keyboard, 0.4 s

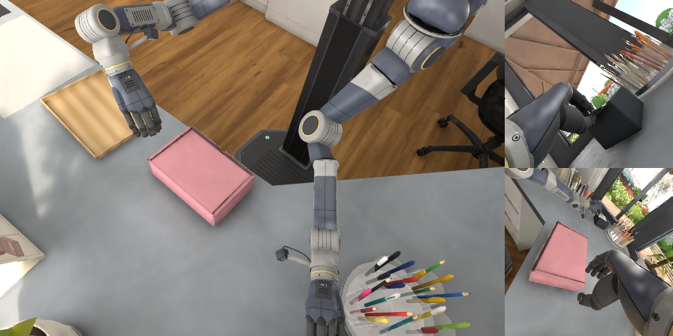R -191 633 497, 6 100 -6, 58 -8 -81, 45, tips 15 17 125, 21 77 126, 4 77 126, -13 77 122, -28 79 109. L 210 719 -5, -1 48 -88, 30 84 46, 0, tips 15 -39 123, 21 -52 126, 4 -50 125, -12 -47 122, -27 -49 109. Base. Camera 1554, 10 86 51, 99 -11 0

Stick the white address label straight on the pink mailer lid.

R> x1 L> a2 r15 s4 thumb 0 -1 0 index 0 -1 0 middle 1 1 -1 ring 0 1 -1
